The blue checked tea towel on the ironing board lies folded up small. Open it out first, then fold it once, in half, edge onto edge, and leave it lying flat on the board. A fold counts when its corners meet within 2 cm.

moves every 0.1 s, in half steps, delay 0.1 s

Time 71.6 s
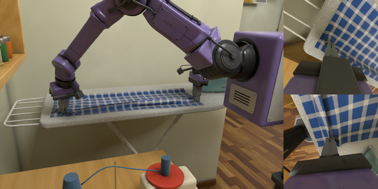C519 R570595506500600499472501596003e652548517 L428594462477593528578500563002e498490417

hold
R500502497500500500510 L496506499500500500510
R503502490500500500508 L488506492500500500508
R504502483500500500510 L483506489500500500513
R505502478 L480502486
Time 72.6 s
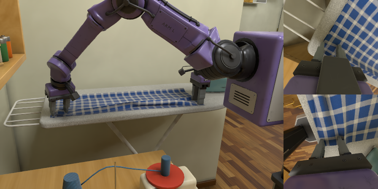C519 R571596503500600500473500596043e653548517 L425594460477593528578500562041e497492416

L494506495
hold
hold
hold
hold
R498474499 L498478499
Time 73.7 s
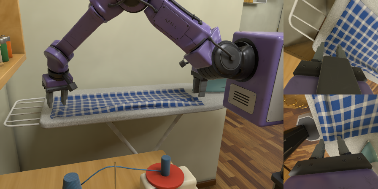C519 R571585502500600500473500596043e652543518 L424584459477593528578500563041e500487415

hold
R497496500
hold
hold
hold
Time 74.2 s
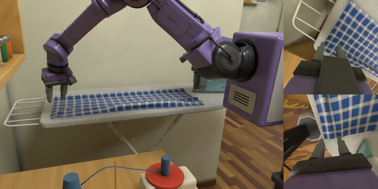C519 R571581502500600500473500596043e652540518 L424580459477593528578500563041e502485416

hold
R461504514502498513492 L507506529500500500493
R423508529504498527484 L512510557500500500485
R390512543504498538500 L518514584
R376514549505498544492 L520516596502500501492
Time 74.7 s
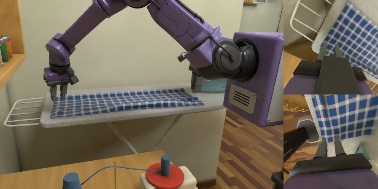C519 R565582504494600501472497596027e651541518 L425581463477593528578500563026e502485418

R371514553505498546500e462554470 L523518599
R369512549507498548493 L523518599502500501492
R369512549508498549500 L525516597
R369510549508498549495 L523518599502500501496
R369510551508498549500 L523518599
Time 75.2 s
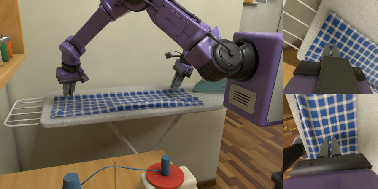C519 R541584513466594504473486595003e643549513 L429584482477593528578500563003e503487430

R373512550507498548495 L523520596502500501495
R391518541506500542500 L519524582
R417528532505500534500 L515532563
R448542518 L509544539
R474550509 L507552519
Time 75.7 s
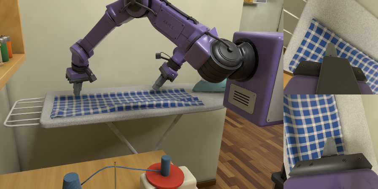C519 R520587522443582506477476594000e634555505 L433589498476593529578500563000e504492441

R489542504 L503542508
L502526501
hold
hold
hold
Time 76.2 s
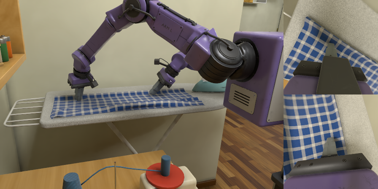C519 R518593522440579507478474594000e633559502 L433594500476593529578500563000e503496444

hold
hold
hold
R499502502
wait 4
L500504500
R499504502
hold
R498502506500498500500 L499504504498498499500
R494502516 L495504515
R492502525 L491504523
R488504532 L488504532
R490504531 L488504529
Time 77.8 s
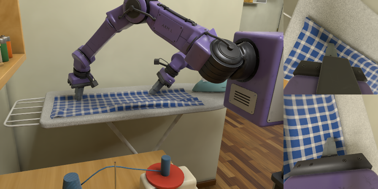C519 R517594524440579507477475594000e632558502 L433594501476593529578500563000e503497445

hold
R497502513
hold
hold
hold
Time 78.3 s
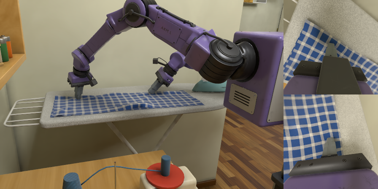C519 R516593527440579506477475594000e630556501 L431595504476593528578501563000e503500447

hold
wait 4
R500472500 L502480501
R507442498501500498510 L507460504
R529428485499500489508 L533450510
R559430471498498477512 L564456515
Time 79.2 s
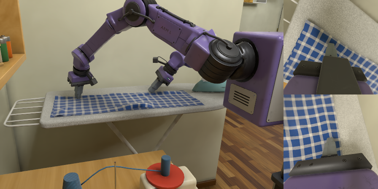C519 R516591528440580507477475594003e630555502 L431593505476593528578500563000e503498447

R589446455497498466500 L600470522502500501500
R609458446497498458517 L621484527
R620466442495498454500 L634492531
R626470439493498449508e538448538 L639496532
R630468437494498448500e537442534 L640498530
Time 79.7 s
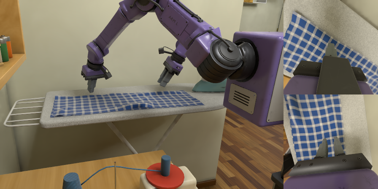C519 R531580520456589506472480594023e637548510 L448587509476592529577500563000e513487449

R631468436494498448509e531440529 L642498531
R630466437494498448500e529436525 L639498532
R627466440493498449500 L632502531
R618462445494498458500 L608512524
R610460452496498468500 L581526516500500497500
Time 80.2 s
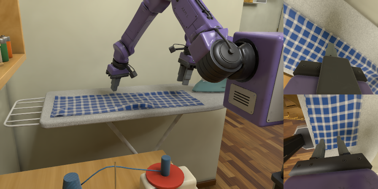C519 R555574509486599502467493594040e644537516 L474587515475592529577500563000e530478454

R599456461 L548540509
R585456468499500489503 L525548505
R561466478 L509540502
hold
hold
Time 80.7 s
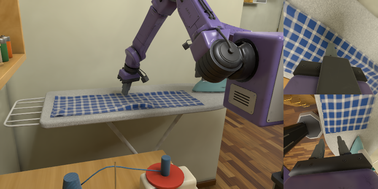C519 R573567501499600501466499594043e653530519 L485593517476593529577500563000e534480458

R505496497498500499500
hold
hold
R500500500
hold
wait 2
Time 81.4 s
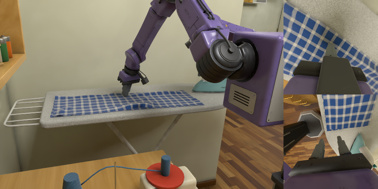C519 R575565501500600500466500594043e654529520 L485594517477593529577500563000e533480458

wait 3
L500502500
hold
L500504500
R500498500
L499504504
L497504513
R500500500 L493504520
L491504529
L491504526
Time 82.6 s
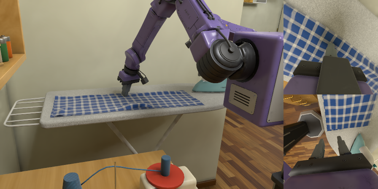C519 R575565500500600500466500594043e654529520 L484595518477593529577500563000e533481459

L493504520502498501500
hold
hold
L499504504500500500500
hold
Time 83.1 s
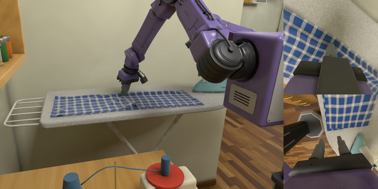C519 R575565500500600500466500594043e654529520 L483595521476592529577500564000e534483461

hold
hold
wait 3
R497506500500506500495 L498476499
R496514499500512500491 L492452494
R494520498500514500500 L474438472
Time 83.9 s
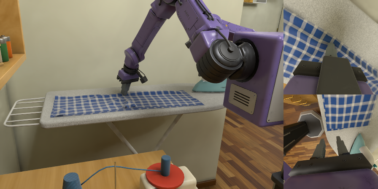C519 R574566500500600500467500594034e654529520 L483594521476593529577500564000e534482461

R495522496500510500495 L453442447
R494526495 L430454422
R491532495500502500495 L413468405
R488536495 L402474396498502499500
R490536497500500500496 L401478392
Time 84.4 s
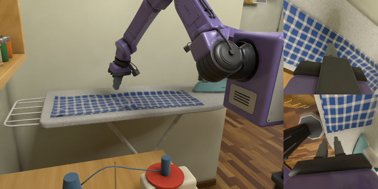C519 R573570500500600500472500596024e653532519 L473584510476592530577500564000e530476451

R491534495 L400480389
R493534496500500500495 L402482390
R493532496 L402492390494506498500
R493532496500500500495 L402502390490510494500
R491532495 L401512392485514490500
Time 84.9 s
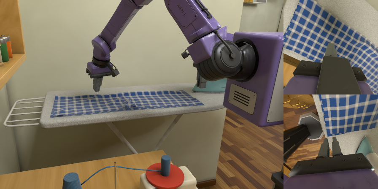C519 R571577499500600500472500596010e652537519 L452580487478593528579500561000e515476432

R491532495 L402520393481516489500
R491532495e494526495 L402522393479518487500
R493532496500500500490 L403524391479518487500
R493532496 L403524391479518487500
R493530496 L408522395481518489500
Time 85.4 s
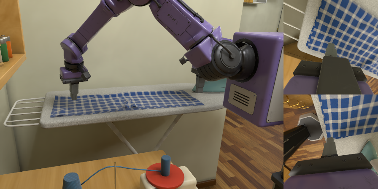C519 R570583498500600500472500596000e651540518 L435584469488597519585500553000e505483425

R495524496 L432516423
L459510452491508495500
R500506500
hold
hold
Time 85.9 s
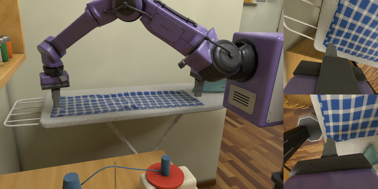C519 R569587498500600500472500596000e650543517 L424586458494599513588499547000e497493422

hold
R497518500 L497518503
R496534502 L497536503
R496550502 L499550504
R497554500 L497554503
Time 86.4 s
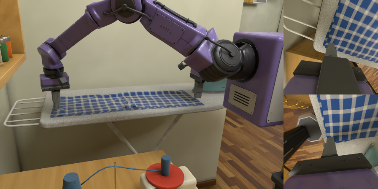C519 R569589498500600500472500596000e650543517 L424589458494599512588500547000e496495422

R498540499 L499540502
R501524498
hold
hold
hold
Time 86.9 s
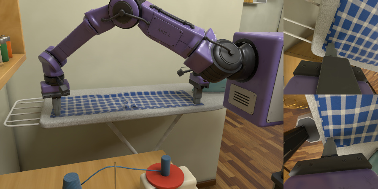C519 R569595498500600500472500596000e650547516 L424595458494599512588500547000e494498423

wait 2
R500502500
R500504500 L500504500
hold
R502504501
R506504502 L496504499500498500500
R513504506 L491504498
R520504507 L487504497
R522504508 L483504496
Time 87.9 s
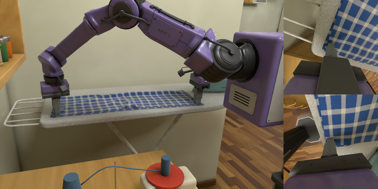C519 R570596498500600500472500596000e651548517 L423595458494599512588500547000e494499423

R518504507
hold
hold
hold
hold
hold
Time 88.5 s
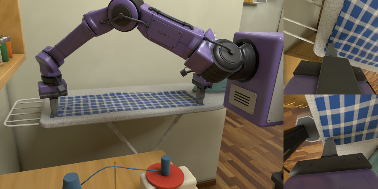C519 R572596499500600500472500596000e654548518 L422595458494599512588500548000e493500423

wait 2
R502480501 L498480499
R503456500500500500514 L498456499500500500514
R508430499 L505430497
R515412497500498500538 L515412495500500500540
R527400496 L529400491500500500527
R535392496500500500527 L539392488500500500527
